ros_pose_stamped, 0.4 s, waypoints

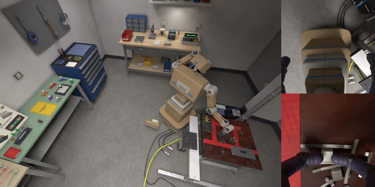R -18 -676 7, 0 0 -100, 66 -75 0, 11, tips 0 -15 129, 0 12 130. L 283 -27 337, 0 0 -100, 0 -100 0, 126, tips 0 75 146, 0 -74 147. Base. Camera -1148 -536 1673, 36 51 -78, 79 -61 -4
right_pose: {position: {x: -0.0178, y: -0.6760, z: 0.0066}, orientation: {x: 0.935, y: 0.355, z: 0.002, w: 0.001}}
right_gripper: {position: 0.0107}
right_thumb: {thumb_x: 0.0000, thumb_y: -0.0152, thumb_z: 0.1290}
right_index: {index_x: 0.0000, index_y: 0.0120, index_z: 0.1295}
left_pose: {position: {x: 0.2827, y: -0.0266, z: 0.3374}, orientation: {x: -1.000, y: 0.000, z: 0.001, w: 0.001}}
left_gripper: {position: 0.1261}
left_thumb: {thumb_x: 0.0000, thumb_y: 0.0746, thumb_z: 0.1460}
left_index: {index_x: 0.0000, index_y: -0.0740, index_z: 0.1466}
base: {forward: 0.0000, left: 0.0000, turn_left: 0.000}

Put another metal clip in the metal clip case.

right_pose: {position: {x: -0.0204, y: -0.6646, z: 0.0041}, orientation: {x: 0.935, y: 0.355, z: 0.002, w: 0.001}}
right_gripper: {position: 0.0115}
right_thumb: {thumb_x: 0.0000, thumb_y: -0.0166, thumb_z: 0.1293}
right_index: {index_x: 0.0000, index_y: 0.0132, index_z: 0.1299}
left_pose: {position: {x: 0.2826, y: -0.0264, z: 0.3374}, orientation: {x: -1.000, y: 0.000, z: 0.001, w: 0.001}}
base: {forward: 0.0000, left: -0.0001, turn_left: 0.000}
